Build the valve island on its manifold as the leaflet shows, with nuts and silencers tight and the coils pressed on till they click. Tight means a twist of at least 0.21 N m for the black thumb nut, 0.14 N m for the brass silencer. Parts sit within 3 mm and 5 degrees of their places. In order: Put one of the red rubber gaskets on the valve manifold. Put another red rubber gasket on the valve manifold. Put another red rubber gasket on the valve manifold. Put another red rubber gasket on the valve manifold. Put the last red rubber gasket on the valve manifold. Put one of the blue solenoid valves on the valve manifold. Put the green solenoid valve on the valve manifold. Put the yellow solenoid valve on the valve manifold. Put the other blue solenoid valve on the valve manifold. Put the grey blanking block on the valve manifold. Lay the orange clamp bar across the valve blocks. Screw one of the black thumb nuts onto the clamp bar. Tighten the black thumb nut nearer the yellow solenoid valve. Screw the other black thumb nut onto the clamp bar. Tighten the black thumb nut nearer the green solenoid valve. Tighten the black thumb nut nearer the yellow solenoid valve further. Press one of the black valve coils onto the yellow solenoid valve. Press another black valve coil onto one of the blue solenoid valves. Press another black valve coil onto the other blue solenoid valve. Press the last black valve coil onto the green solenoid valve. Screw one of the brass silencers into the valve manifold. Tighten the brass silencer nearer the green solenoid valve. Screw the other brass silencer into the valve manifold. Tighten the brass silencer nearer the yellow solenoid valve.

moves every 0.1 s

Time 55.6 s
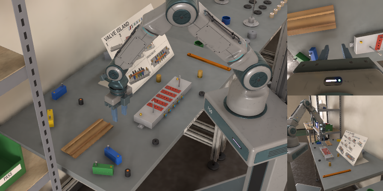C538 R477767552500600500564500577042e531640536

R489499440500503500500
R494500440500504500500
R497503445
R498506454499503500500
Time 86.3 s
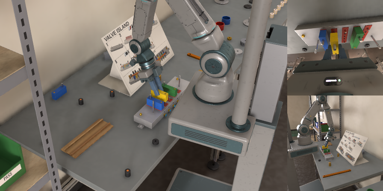C538 R519768593537590476555500583021e517631591

R502502501
R502503501
R501504500
R500505500
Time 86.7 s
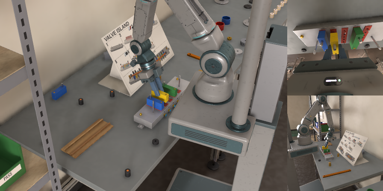C538 R519769594536590476555500583021e516632592

R500506500
R500509500
R500511500
R500508500
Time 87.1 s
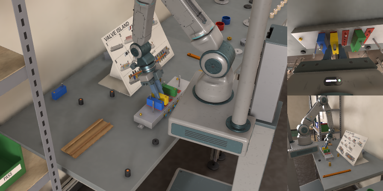C538 R519772594537590476555500583021e513634594

hold
hold
R500501500500500500510
R500501500500500500507
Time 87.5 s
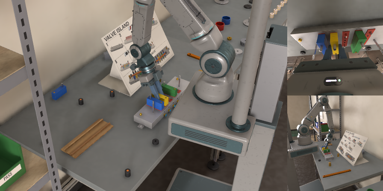C538 R519774594537590476555500583026e513635594

hold
hold
hold
hold
R500485500
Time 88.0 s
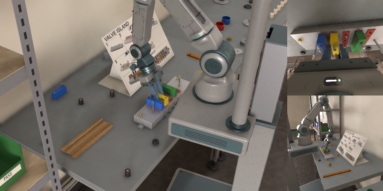C538 R519773594537590476555500583028e512635594

R498470500500501500500
R490463501501506501500
R478465503501512501500
R460474506501522502500
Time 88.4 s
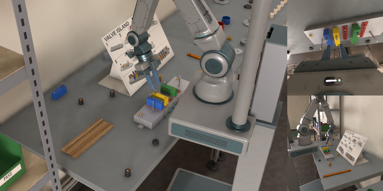C538 R513758594532591473565500576028e523626589

R445486509502530503514
R436495511503535503500
R433499511504537502500
R432501512504538502500
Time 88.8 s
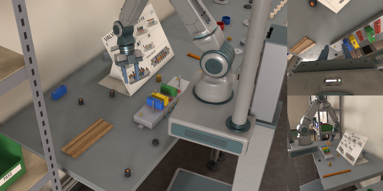C538 R486756599513593466594499533042e520628589

R432501513504537502500
R432501514504537501500
R432501513505537501500
R433503513505534500500
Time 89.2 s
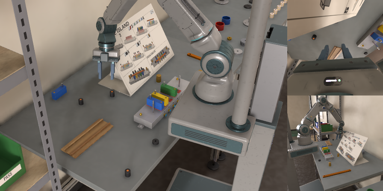C538 R457756605495595471598499480042e510635588

R434504513504530500500
R434507514503525500500
R435509514502520500500
R436512513502513500500
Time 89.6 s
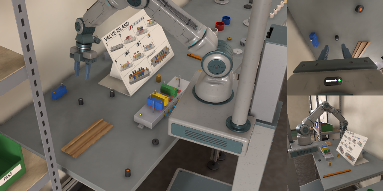C538 R430759611487597477586499449042e498647585

R438516513501507500500
R442519511
R450521510
R467520506
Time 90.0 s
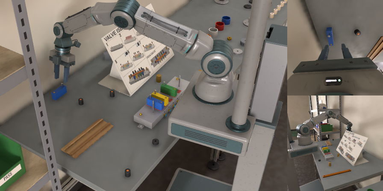C538 R407767615487597478584499446042e485670589

R484518503
R495512502
R499507501
hold
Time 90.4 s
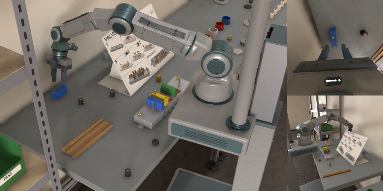C538 R404771616486597478584499446042e483677591

hold
R500501500
hold
hold
hold
